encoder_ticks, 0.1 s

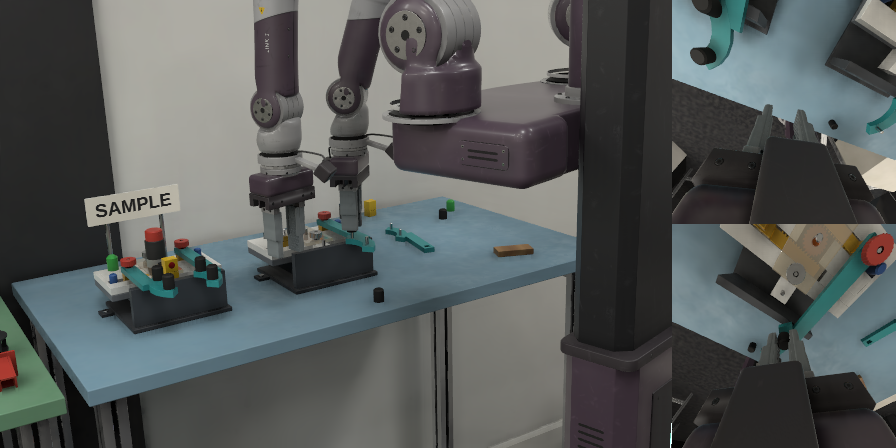R joints -35 42 32 88 0 17 4, 378 34 112, 1 1 -100, 51 -86 0, 17. L joints 6 23 52 101 5 4 -12, 342 220 120, 1 -1 -100, -1 -100 1, 33. Torso joints 892. Base. Camera -671 1072 527, 70 -66 -27, -70 -71 -5
1649,2528,2412,3051,2050,2242,2093,17,2120,2307,2637,3196,2106,2093,1909,33,892,0,0,2048

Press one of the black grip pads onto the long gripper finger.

1650,2538,2414,3045,2051,2236,2092,0,2120,2307,2637,3196,2106,2093,1909,33,892,0,0,2048
